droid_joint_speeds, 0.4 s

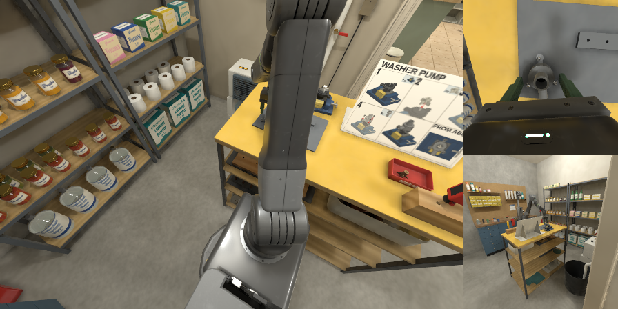R joints -30 37 91 -5 44 28, 539 180 958, 15 1 -99, 9 -100 0, 75. Torso joints 487. Base. Head 29 54. Camera -104 36 1518, 51 28 -81, 48 -88 0

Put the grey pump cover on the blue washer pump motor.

[0.01, 0.10, 0.01, -0.01, -0.11, 0.01, 0.32, 0.000, 0.000, 0.000, 0.000, 0.00, 0.00]
